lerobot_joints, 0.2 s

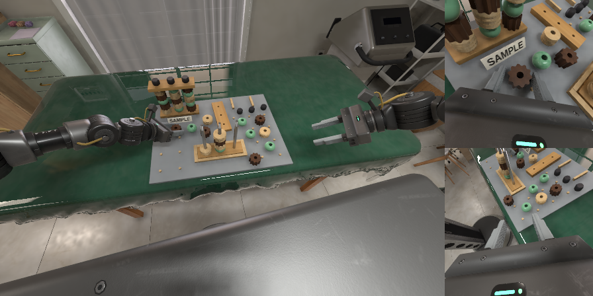R joints 102 102 -106 128 -46 24 -121, 357 -391 174, 33 69 -65, 90 -43 0, 54. L joints 76 33 -107 96 -15 -15 -95, 612 71 33, 46 -61 -64, -80 -60 0, 54. Torso joints 678. Camera 118 -17 595, 52 -13 -84, -24 -97 0
{"right_j1.pos": 101.7, "right_j2.pos": 102.0, "right_j3.pos": -106.4, "right_j4.pos": 127.9, "right_j5.pos": -46.3, "right_j6.pos": 24.5, "right_j7.pos": -121.0, "right_grip.pos": 49, "left_j1.pos": 76.2, "left_j2.pos": 33.2, "left_j3.pos": -106.7, "left_j4.pos": 96.2, "left_j5.pos": -15.2, "left_j6.pos": -15.4, "left_j7.pos": -95.4, "left_grip.pos": 49, "t1.pos": 677.5}

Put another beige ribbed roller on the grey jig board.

{"right_j1.pos": 101.7, "right_j2.pos": 102.0, "right_j3.pos": -106.4, "right_j4.pos": 128.0, "right_j5.pos": -46.3, "right_j6.pos": 24.4, "right_j7.pos": -121.0, "right_grip.pos": 49, "left_j1.pos": 76.6, "left_j2.pos": 33.6, "left_j3.pos": -106.6, "left_j4.pos": 97.0, "left_j5.pos": -15.7, "left_j6.pos": -15.6, "left_j7.pos": -95.0, "left_grip.pos": 55, "t1.pos": 677.6}
